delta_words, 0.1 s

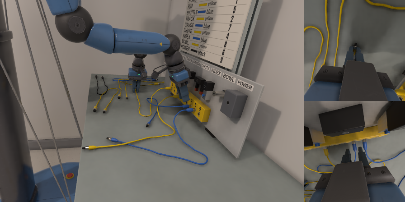R 165 260 716, 41 91 10, 26 0 -97, 26. L -52 347 985, -4 98 17, 97 0 24, 10. Base. Camera 362, 4 38 92, 99 -12 0

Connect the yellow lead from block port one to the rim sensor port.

R right 0 L up 6 tipaway 0 close 10 B500500500
